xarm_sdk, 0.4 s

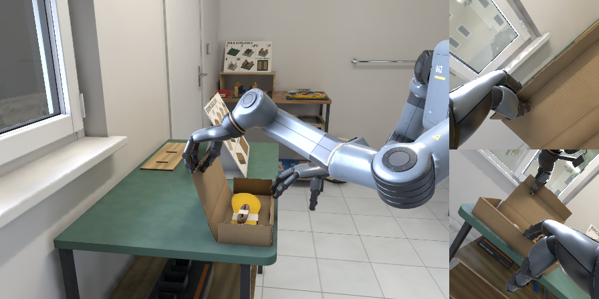R 472 -45 51, 37 1 -93, 92 10 37, 96, tips 17 -13 122, 29 102 124, 6 107 125, -18 107 122. L 724 54 177, 24 0 -97, -96 12 -24, 2, tips 17 -39 123, 25 -59 126, 6 -58 126, -13 -57 120. Base. Camera 546 909 489, 13 -95 -29, -99 -13 -1
right.set_servo_cartesian([472.2, -44.8, 51.0, 158.1, 1.3, 95.5])
right.set_gripper_position(850)
right.move_thumb(17.2, -13.2, 121.7)
right.move_index(28.7, 102.1, 124.4)
right.move_middle(5.6, 107.0, 124.7)
right.move_ring(-17.9, 106.6, 121.5)
left.set_servo_cartesian([723.8, 53.7, 177.2, -166.1, 1.4, -96.5])
left.set_gripper_position(22)
left.move_thumb(16.8, -39.3, 123.0)
left.move_index(24.5, -59.0, 125.5)
left.move_middle(5.6, -57.6, 125.5)
left.move_ring(-13.5, -57.1, 120.5)
base.move(0.0, 0.0, 0.0)

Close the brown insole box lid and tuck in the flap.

right.set_servo_cartesian([469.7, -48.0, 33.0, 162.1, 1.7, 95.1])
right.set_gripper_position(757)
right.move_thumb(17.3, -13.3, 121.7)
right.move_index(27.7, 90.4, 127.2)
right.move_middle(5.6, 87.0, 125.7)
right.move_ring(-17.8, 106.5, 121.6)
left.set_servo_cartesian([699.5, 55.1, 168.5, -176.3, 0.6, -96.7])
left.set_gripper_position(190)
left.move_thumb(16.8, -28.3, 123.0)
left.move_index(25.1, -68.5, 123.7)
left.move_middle(5.6, -64.9, 123.9)
left.move_ring(-14.7, -66.8, 120.5)
